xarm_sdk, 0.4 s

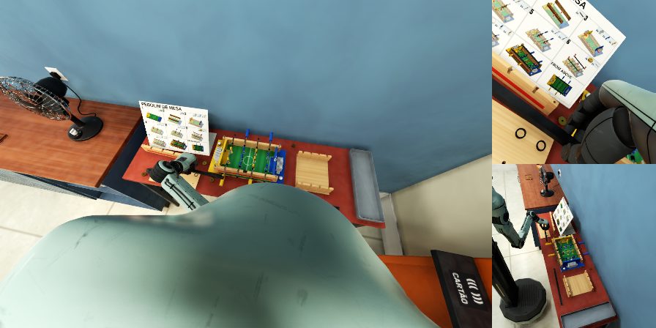R 356 442 142, 1 -3 -100, 99 10 1, 10, tips 19 40 148, 30 70 150, 8 70 150, -13 52 67. Base. Head 20 62. Camera 91 23 945, 44 16 -88, 34 -94 0
arm.set_servo_cartesian([355.5, 442.5, 141.9, 179.7, 2.0, 95.9])
arm.set_gripper_position(76)
arm.move_thumb(19.3, 40.2, 148.4)
arm.move_index(30.4, 69.6, 149.8)
arm.move_middle(8.2, 69.6, 150.0)
arm.move_ring(-13.3, 51.5, 67.5)
base.move(0.0, 0.0, 0.0)
head.move(20.0, 62.1)

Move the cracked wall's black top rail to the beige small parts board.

arm.set_servo_cartesian([325.5, 508.6, 96.6, 179.8, 1.5, 95.0])
arm.set_gripper_position(0)
arm.move_thumb(21.8, 60.7, 141.5)
arm.move_index(28.7, 59.2, 146.1)
arm.move_middle(7.4, 58.7, 145.1)
arm.move_ring(-13.3, 51.2, 67.7)
